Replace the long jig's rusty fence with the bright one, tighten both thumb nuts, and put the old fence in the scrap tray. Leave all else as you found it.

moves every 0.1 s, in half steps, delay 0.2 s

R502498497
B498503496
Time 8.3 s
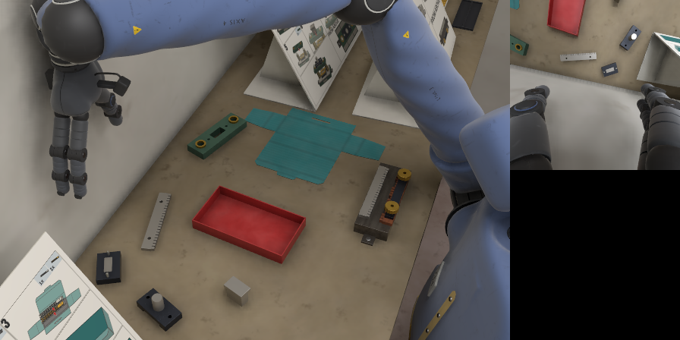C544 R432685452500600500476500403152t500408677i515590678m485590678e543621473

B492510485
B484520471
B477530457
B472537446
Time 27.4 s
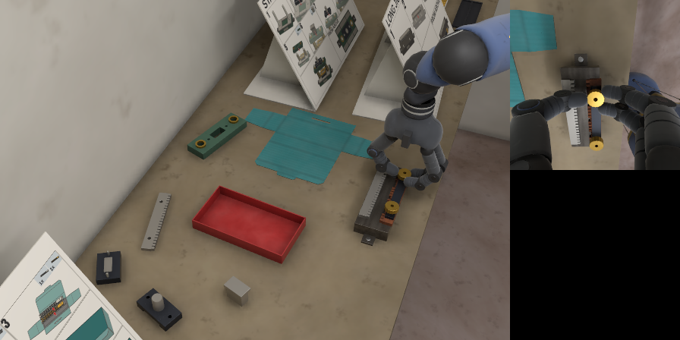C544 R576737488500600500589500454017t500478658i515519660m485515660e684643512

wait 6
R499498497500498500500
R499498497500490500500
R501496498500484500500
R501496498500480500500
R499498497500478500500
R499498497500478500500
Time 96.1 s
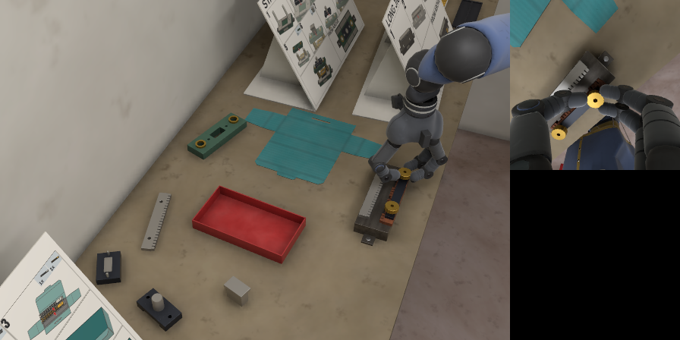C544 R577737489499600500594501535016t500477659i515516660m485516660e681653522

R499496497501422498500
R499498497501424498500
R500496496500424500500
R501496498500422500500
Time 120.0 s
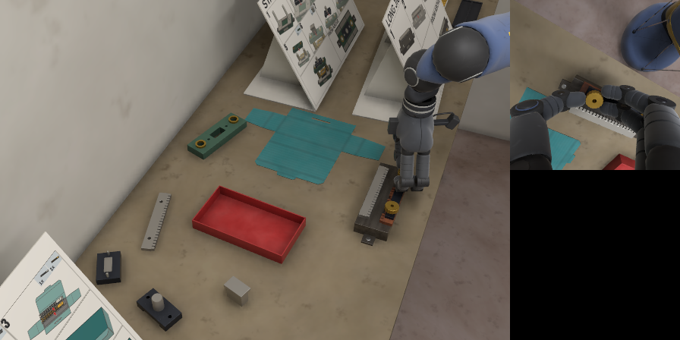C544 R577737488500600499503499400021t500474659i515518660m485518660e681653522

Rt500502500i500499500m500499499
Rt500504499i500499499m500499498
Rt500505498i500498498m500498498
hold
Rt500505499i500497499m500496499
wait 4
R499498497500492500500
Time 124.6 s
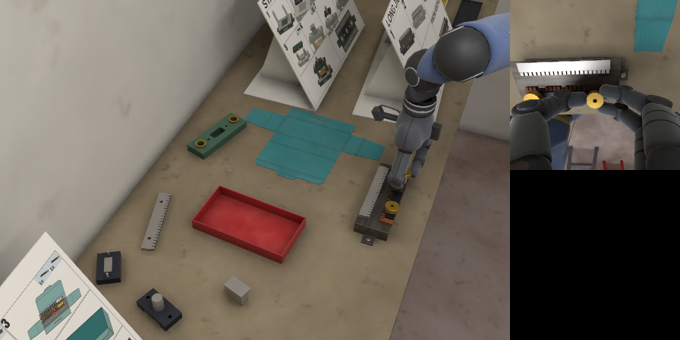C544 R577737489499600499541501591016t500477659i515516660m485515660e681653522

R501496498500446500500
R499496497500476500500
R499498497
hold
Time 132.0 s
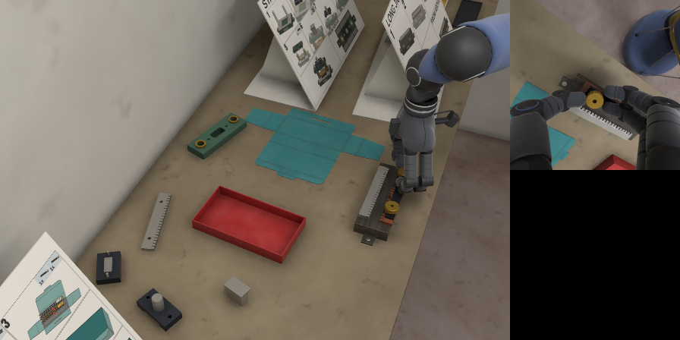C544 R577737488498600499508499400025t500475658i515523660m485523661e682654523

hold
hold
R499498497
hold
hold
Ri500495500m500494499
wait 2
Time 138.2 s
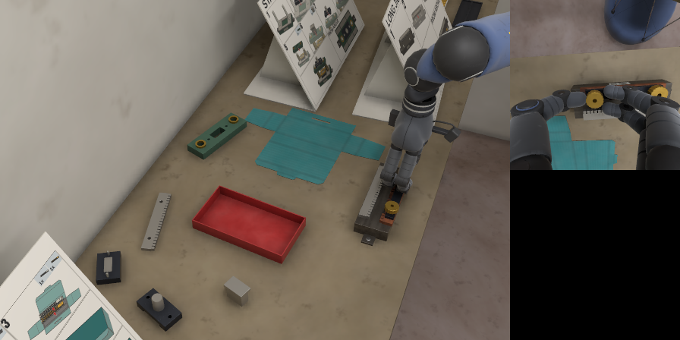C544 R577737488499600499450499414025t500475659i515523660m485523660e681653522

hold
Ri500495500
Ri500495500m500495500
Ri500495500m500495500
Ri500499500m500495500
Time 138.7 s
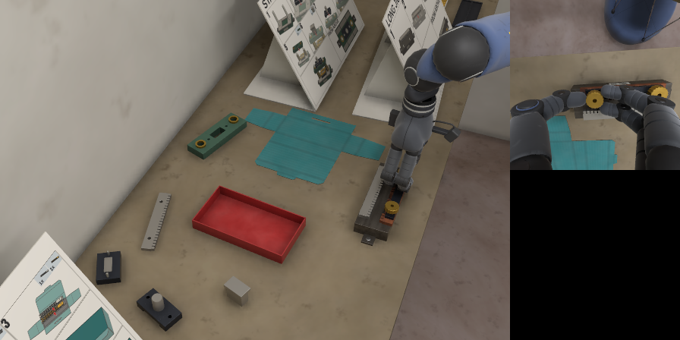C544 R577737488499600499450499414020t500475659i515518660m485518660e681653522

Rt500502499i500499499m500500499
R501498498t500504499i500498499m500499499
Rt500506498i500496498m500498498
Rt500504498i500497498m500498499
Rt500505498i500496498m500497499
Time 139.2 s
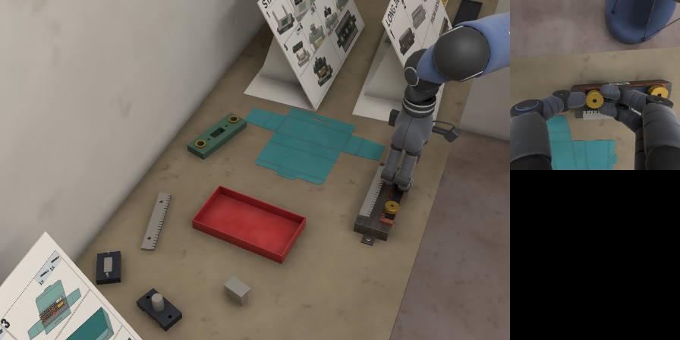C544 R577737488499600499450499414017t500476659i515516661m485516660e681653522

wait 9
R499496497500498500500
R499496497502490501500
R499498497502482501500
R499498497500480500500
R499496497500480500500
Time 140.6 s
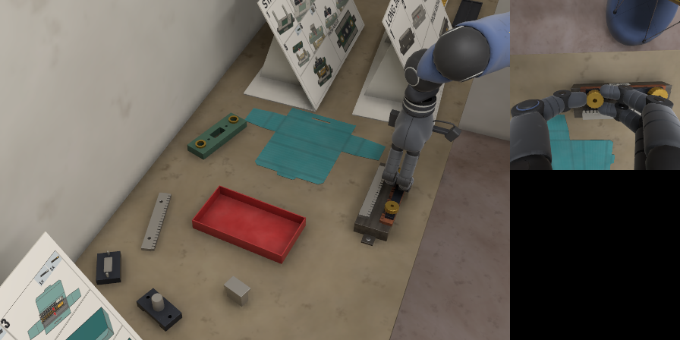C544 R576737488499600499454499411017t500477659i515516660m485516660e681653522

R499496497500478500500i500495498
R499498497500478500500
R499498497500480500500m500497499
R501496498502480501500t500505498
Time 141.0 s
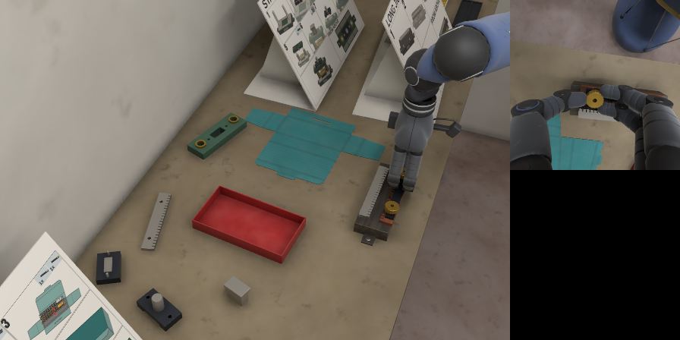C544 R576737488499600499470499405016t500477659i515516660m485515660e681654522

R501496498503478499500t500506498i500494498
R500498496501478498500
R500498496500478500500m500497498
R499498497499478502500i500494497
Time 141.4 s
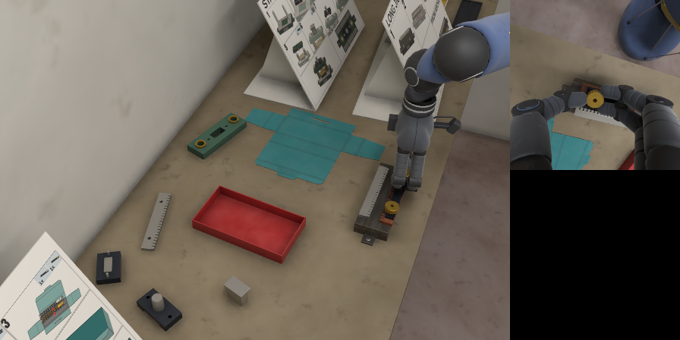C544 R576737488499600500485500401016t500477659i515517661m485515660e681653522

R501496498500478500500
R501496498500478500500
R499498497500504500500
hold
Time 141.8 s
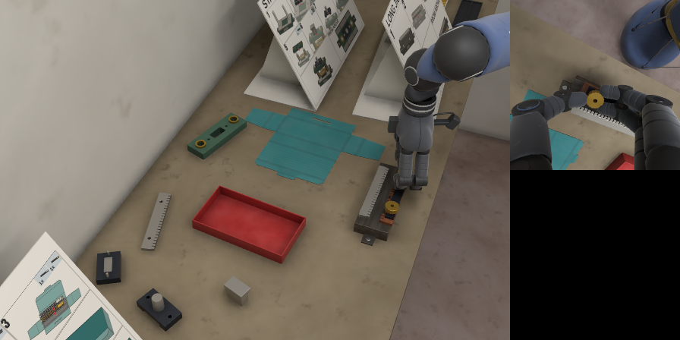C544 R577737488499600499501499400016t500477659i515516661m485515660e681653522

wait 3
Rt500504498i500496498m500498499
Rt500501500i500499500m500499500
Rt500499500i500501500m500501500
Rt500498500i500502500m500502500
Rt500496500i500503500m500504500
Rt500496500i500504500m500504500
Ri500504500m500504500
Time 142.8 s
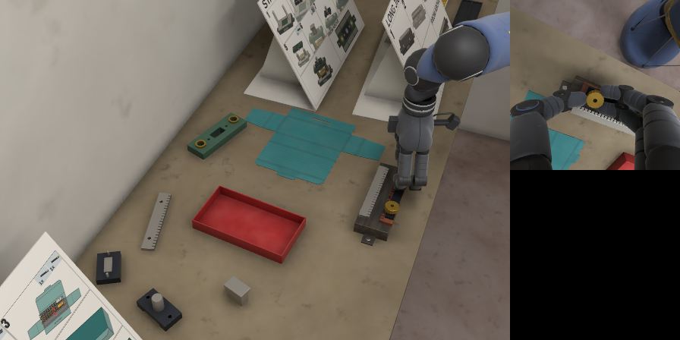C544 R577737488499600499497499400019t500475659i515517661m485516660e681653522

Rt500501500
Ri500503500m500503500
Rt500503499i500502499
Ri500501499
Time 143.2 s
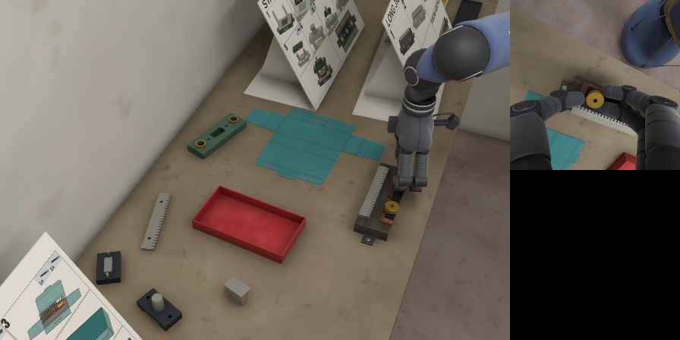C544 R577737488499600499497499400026t500473659i515522661m485521660e681654522

hold
Rt500501500
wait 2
R499498497500504500500
R499498497500520500500
R501498498500536500500
R502496497500542500500
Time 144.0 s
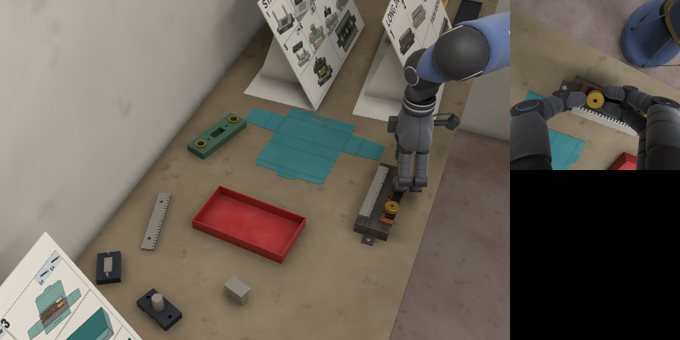C544 R577737488499600499496499400025t500475659i515523660m485523660e681654522

R500496496500542500500
R499498497500542500500
R499498497501538498500
R500498496500522500500
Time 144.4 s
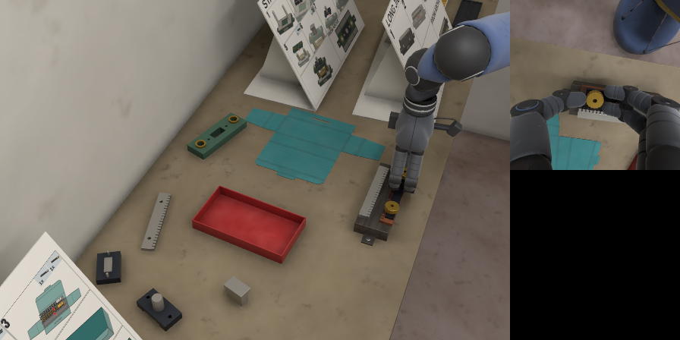C544 R577737488499600499467498406025t500475659i515523660m485523660e681654523

R500498496500506500500
hold
Rt500501500
hold
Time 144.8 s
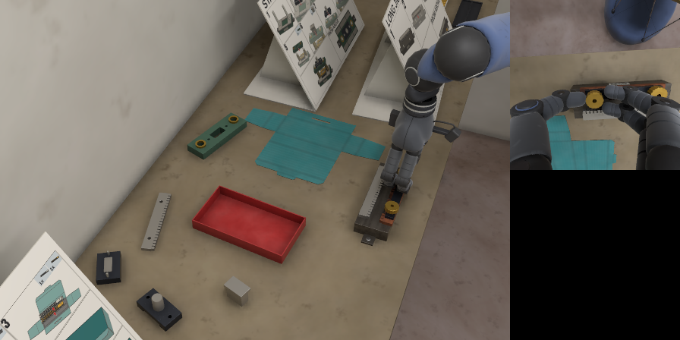C544 R577737488499600499450499413025t500475659i515523660m485523660e681654522

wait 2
Ri500495500m500495500
hold
Rm500495500
Ri500495500m500495500
Ri500495500m500495500
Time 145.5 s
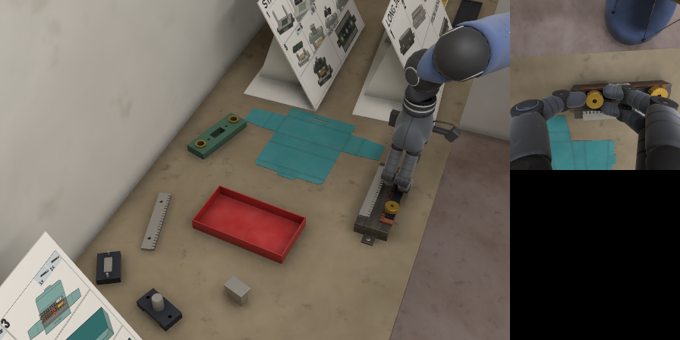C544 R577737488499600499451499413022t500475659i515520660m485520660e681654522

Ri500495500m500495500
Rt500503499i500499499m500498499
R501498498t500507497i500497498m500496497
Rt500511495i500494496m500493496
Rt500512494i500492496m500492495
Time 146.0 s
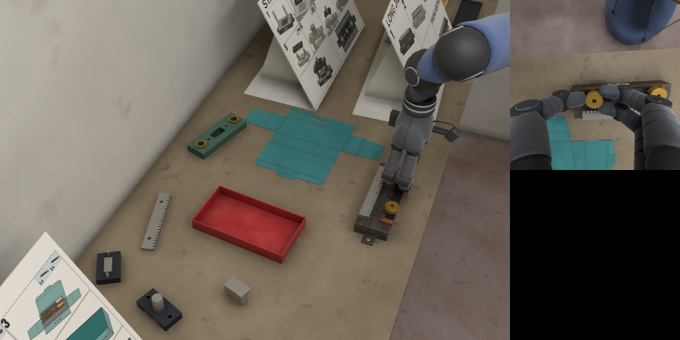C544 R577737488499600499451499413018t500475659i515516660m485515661e681653522

Rt500512495i500491496m500491496
hold
hold
Rm500491496
hold
R499496497
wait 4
R499496497500498500500
R499496497500490500500
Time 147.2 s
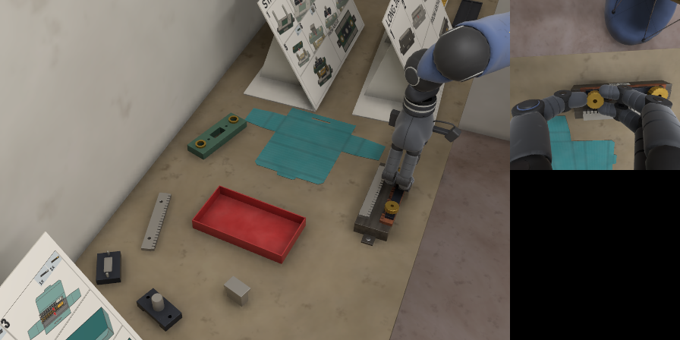C544 R577737488499600499451499413015t500477659i515515660m485515660e681654522

R499496497500482500500
R501496498500480500500
R501496498502478501500
R500496496502478501500
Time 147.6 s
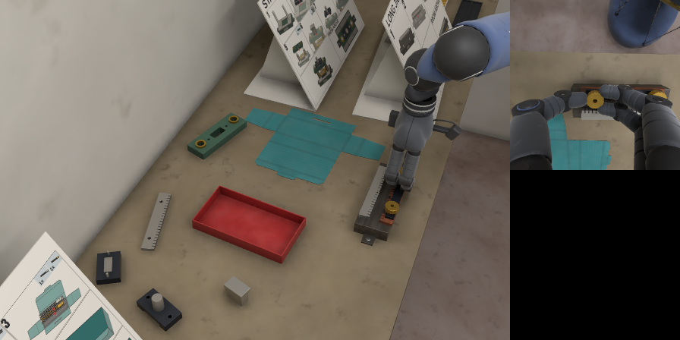C544 R577737488499600498459498409015t500477659i515515660m485515660e681654522

R502496497500478500500
R499496497500478500500
R499496497500478500500
R501496498502478501500
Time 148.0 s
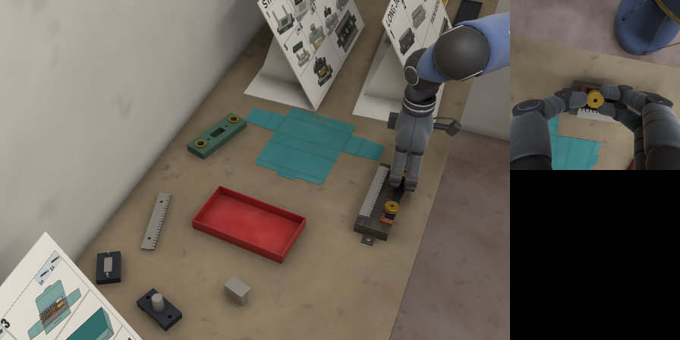C544 R576737488499600499474498403014t500478659i515516660m485514660e681654522

R502498497502478501500i500489495m500494497
R499498497500478500500
R499496497500478500500
R499496497502478501500
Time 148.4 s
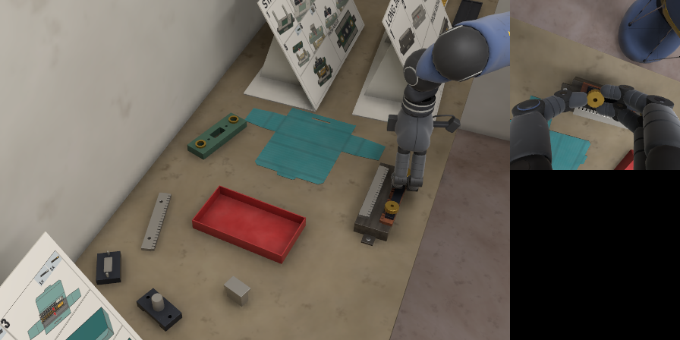C544 R576737489499600499490499401015t500478659i515518661m485513660e681654522

R499498497502478501500i500487494m500495497
R501498498500504500500
hold
hold
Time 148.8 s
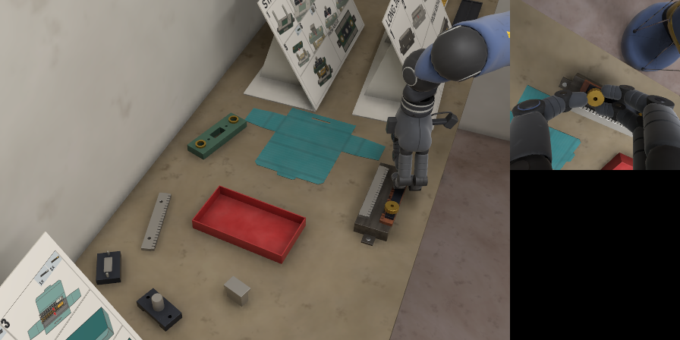C544 R576737488499600499503499400014t500478659i515518661m485511659e680653522

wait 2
R499498497t500507496i500490495m500498498
Rt500502499i500497499m500499500
Rt500499500i500501500m500501500
Rt500498500i500502500m500502500
R501498498t500497500i500503500m500504500
Rt500496500i500504500m500506500
Ri500503499m500511500
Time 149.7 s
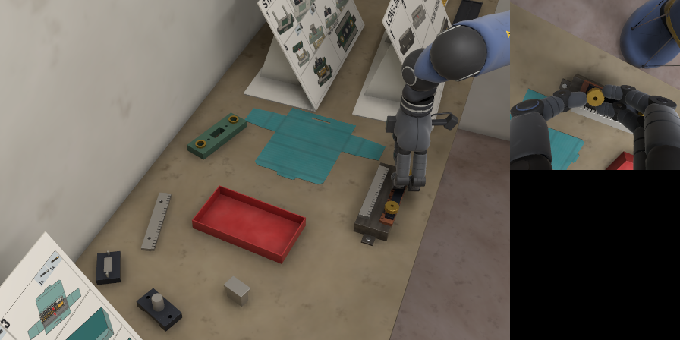C544 R576737488499600499498499400018t500476659i515521661m485513660e680653522

Rt500500499m500510500
Rt500502500i500500499m500506500
Rm500501500
hold
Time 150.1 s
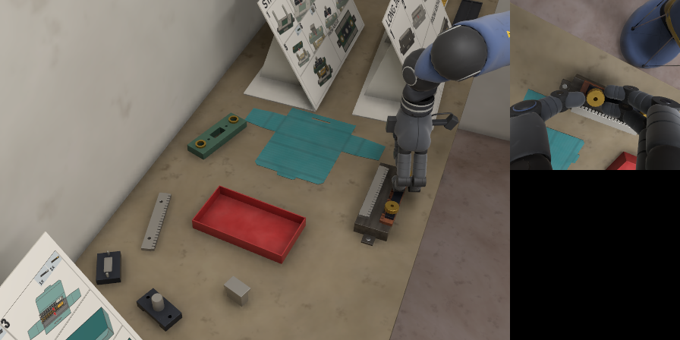C544 R576737489499600499498499400027t500473658i515524660m485523660e680653522

hold
R499498497500504500500
R502498497500522500500
R502496497500538500500
R502496497500544500500
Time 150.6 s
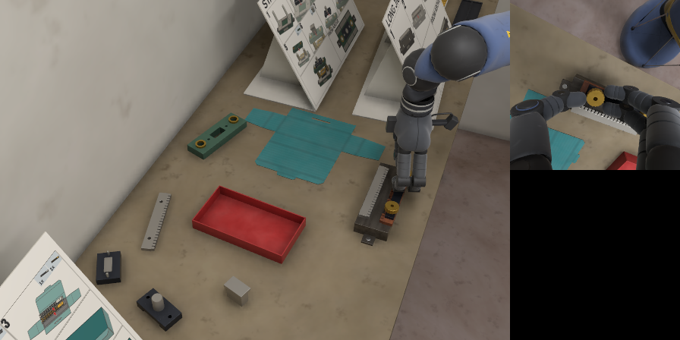C544 R576737489499600499497499400025t500475659i515524660m485523660e680653523

R502498497500544500500
R502498497501544498500t500501500
R502498497499540497500
R502496497500524500500
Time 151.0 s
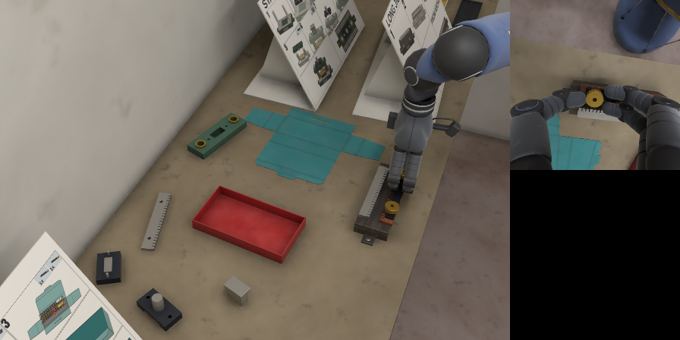C544 R576737488499600499466498406025t500475659i515524660m485523660e681654523

hold
Rt500501499
Rt500501499
hold
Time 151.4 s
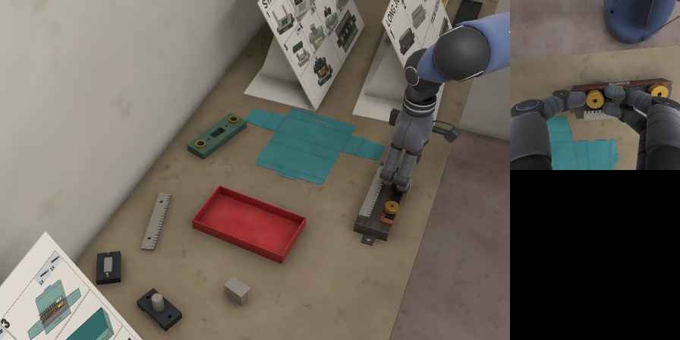C544 R577737488499600499448499415025t500475659i515524660m485523660e681653522

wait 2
Ri500495500m500495500
hold
Rt500501500i500495500
Rt500500499i500495500m500495500
Rt500500499i500495500m500495500
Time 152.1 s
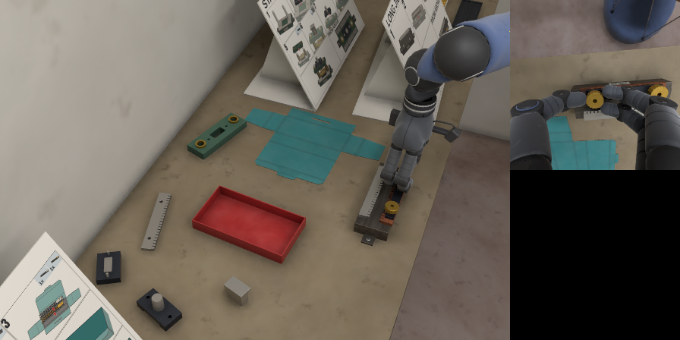C544 R577737488499600499448499414021t500475659i515520660m485519660e681653522

Rt500500499i500495500
Rt500506498i500497498m500497498
R501498498t500514494i500491495m500492495
Rt500521489i500486491m500486491
Rt500521488i500485491m500485491
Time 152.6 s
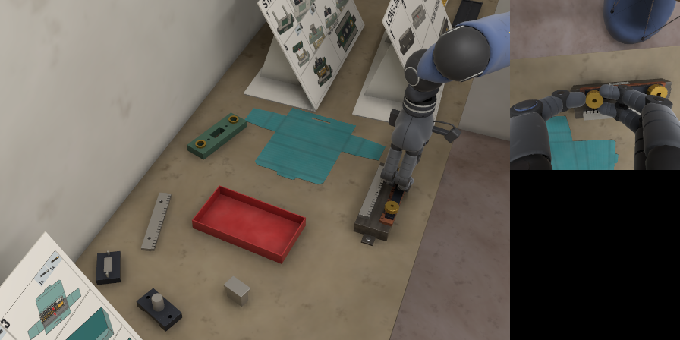C544 R577737488499600499448499414018t500475658i515516660m485516660e681653522

Rt500521488i500483491m500483491
hold
R499496494500500500500
R500496496t500521488
hold
R499496497
hold
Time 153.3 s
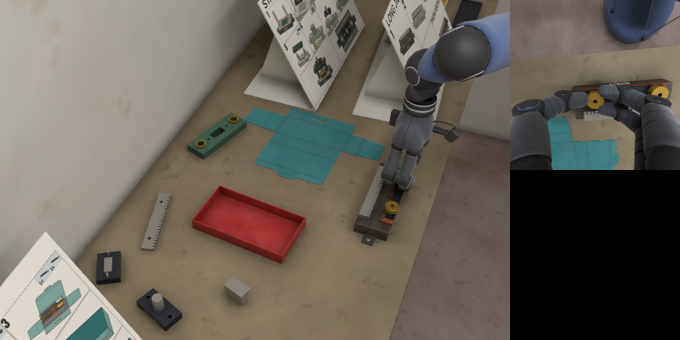C544 R577737488499600499448498414013t500478658i515514659m485515659e681654523

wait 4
R501496498
hold
hold
R499498497500498500500
R499498497500490500500
R499496497500482500500
R499496497500480500500
R499498497500478500500
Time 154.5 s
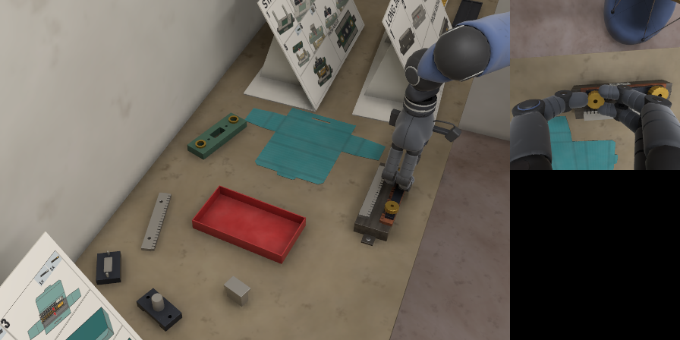C544 R577737488499600499451498413013t500479658i515515659m485515659e682654523

R502498497502478501500
R501496498502478501500
R501496498500478500500
R501496498500478500500i500481490m500486492
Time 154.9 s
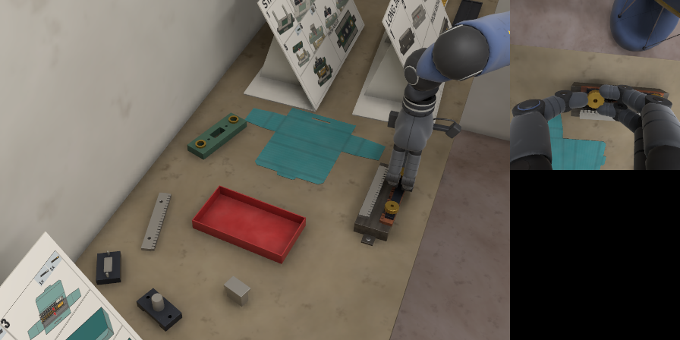C544 R577737489499600498465498406013t500479658i515515660m485514659e681654523

R501498498502478501500
R499498497502476501500
R499496497500476500500
R502496497500476500500
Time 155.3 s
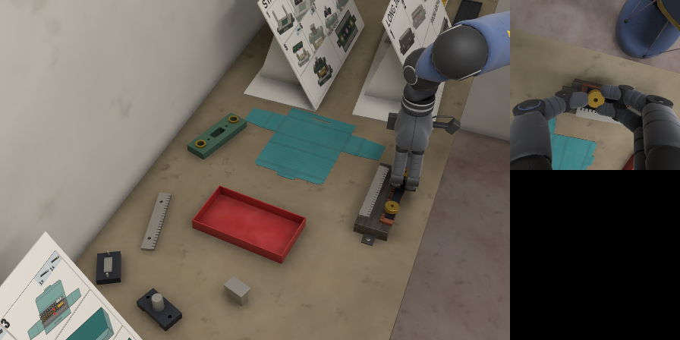C544 R576737489499600498480498402013t500479658i515517660m485512659e681654522

R499498497502476501500i500479488m500489493
R499498497502476501500
R502496497500504500500
Ri500477487m500492495
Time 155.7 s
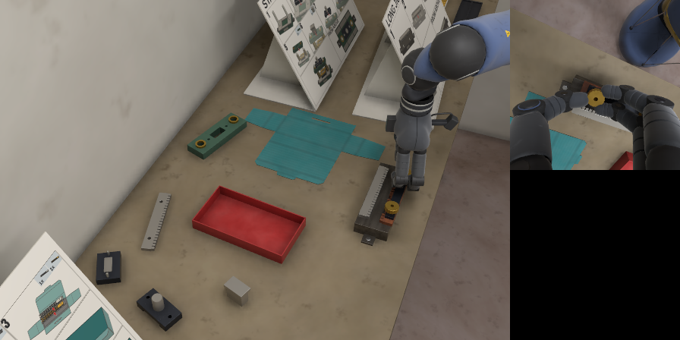C544 R576737489500600498497498400012t500479658i515519660m485510658e680653522

hold
hold
hold
Rt500514492i500483492m500494497
Rt500504498i500494498m500498499
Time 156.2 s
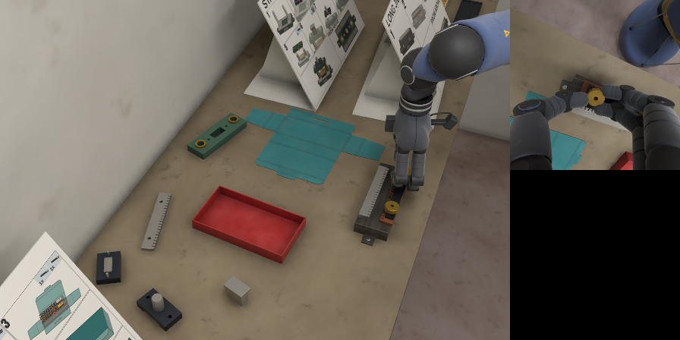C544 R576737489500600498495498400012t500479658i515519660m485509658e680653522

Rt500499500i500501500m500501500
Rt500498500i500502500m500502500
Rt500497500i500503500m500503500
Rt500496500i500504500m500505500
Rt500496500m500512500
Rt500499500i500501499m500514501
R501498498t500502500m500512501
